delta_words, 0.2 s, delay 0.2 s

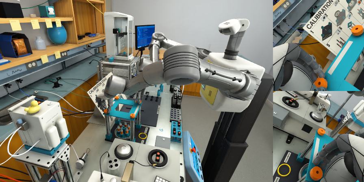R 37 490 819, 3 100 -2, -46 0 -89, 40, tips 14 23 134, 26 79 135, 6 79 135, -11 44 71. L -162 497 707, 0 100 0, 76 0 -65, 17, tips 16 -33 134, 25 -66 134, 7 -68 135, -11 -46 60. Base. Camera 731, 1 46 89, 100 -3 0

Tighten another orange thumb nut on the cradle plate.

R left 4 up 2 near 1 tipnear 1 ccw 34 open 1t500500500i500500500m500500500r500500500 L left 1 near 1 tipaway 0 close 15t499468486i498515494m499518492r500500500 B500500500
